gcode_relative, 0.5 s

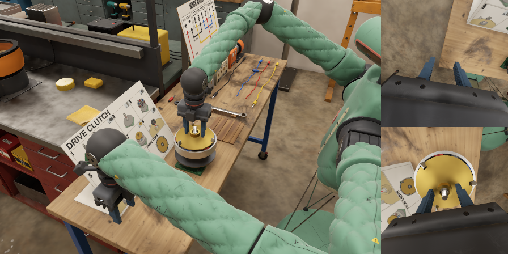R 614 304 145, -1 0 -100, -100 -9 1, 53. L 612 724 198, 0 0 -100, 0 -100 0, 46. Base. Camera 253 1045 807, 36 -70 -61, -90 -44 -2

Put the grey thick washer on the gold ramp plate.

T1 G91 G1 X3.9 Y-5.5 Z30.8 A0.0 B-0.3 C2.9 S52.5
T2 G91 G1 X-0.2 Y0.0 Z0.2
